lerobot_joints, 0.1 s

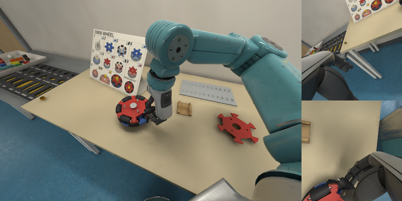R joints 113 39 -76 128 107 -94 -100, 415 -121 109, 59 21 -78, -78 -8 -61, 19, tips 15 28 124, 24 63 125, 7 62 126. L joints -5 66 79 131 99 -112 13, 314 440 173, 0 0 -100, -99 17 0, 96, tips 15 13 123, 24 -101 126, 6 -106 125. Torso joints 177. Base. Head -23 44. Camera 203 -31 382, 66 -27 -70, -38 -92 0
{"right_j1.pos": 113.4, "right_j2.pos": 39.5, "right_j3.pos": -76.5, "right_j4.pos": 128.1, "right_j5.pos": 107.3, "right_j6.pos": -93.9, "right_j7.pos": -100.0, "right_grip.pos": 20, "right_thumb_x.pos": 15.1, "right_thumb_y.pos": 28.3, "right_thumb_z.pos": 124.4, "right_index_x.pos": 23.9, "right_index_y.pos": 62.8, "right_index_z.pos": 125.3, "right_middle_x.pos": 6.8, "right_middle_y.pos": 62.3, "right_middle_z.pos": 125.5, "left_j1.pos": -5.2, "left_j2.pos": 65.5, "left_j3.pos": 79.2, "left_j4.pos": 131.3, "left_j5.pos": 99.2, "left_j6.pos": -112.1, "left_j7.pos": 13.2, "left_grip.pos": 100, "left_thumb_x.pos": 15.3, "left_thumb_y.pos": 12.7, "left_thumb_z.pos": 122.8, "left_index_x.pos": 23.5, "left_index_y.pos": -101.4, "left_index_z.pos": 125.7, "left_middle_x.pos": 6.1, "left_middle_y.pos": -106.3, "left_middle_z.pos": 125.2, "t1.pos": 177.0, "forward.pos": 0.0, "left.pos": 0.0, "turn_left.pos": 0.0, "pan.pos": -22.5, "tilt.pos": 44.3}

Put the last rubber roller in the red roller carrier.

{"right_j1.pos": 111.0, "right_j2.pos": 35.6, "right_j3.pos": -78.3, "right_j4.pos": 126.0, "right_j5.pos": 102.8, "right_j6.pos": -91.8, "right_j7.pos": -103.1, "right_grip.pos": 5, "right_thumb_x.pos": 15.1, "right_thumb_y.pos": 33.9, "right_thumb_z.pos": 122.6, "right_index_x.pos": 23.5, "right_index_y.pos": 61.7, "right_index_z.pos": 124.4, "right_middle_x.pos": 6.6, "right_middle_y.pos": 59.0, "right_middle_z.pos": 124.4, "left_j1.pos": -5.3, "left_j2.pos": 65.4, "left_j3.pos": 79.1, "left_j4.pos": 131.4, "left_j5.pos": 99.1, "left_j6.pos": -112.0, "left_j7.pos": 13.2, "left_grip.pos": 100, "left_thumb_x.pos": 15.3, "left_thumb_y.pos": 12.8, "left_thumb_z.pos": 123.1, "left_index_x.pos": 23.8, "left_index_y.pos": -105.5, "left_index_z.pos": 124.1, "left_middle_x.pos": 6.0, "left_middle_y.pos": -105.9, "left_middle_z.pos": 125.1, "t1.pos": 177.5, "forward.pos": 0.0, "left.pos": 0.0, "turn_left.pos": 0.0, "pan.pos": -22.4, "tilt.pos": 44.3}
